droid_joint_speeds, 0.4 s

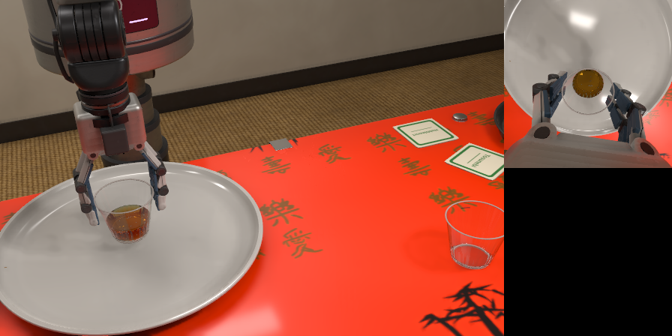R joints 8 72 85 0 23 -9, 533 -75 82, 0 0 -100, 0 100 0, 84. Torso joints 205. Camera 1260 -115 570, -80 26 -53, 34 94 -4

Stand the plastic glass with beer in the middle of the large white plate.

[0.00, 0.04, -0.03, 0.00, -0.01, 0.00, 0.31, 0.000]
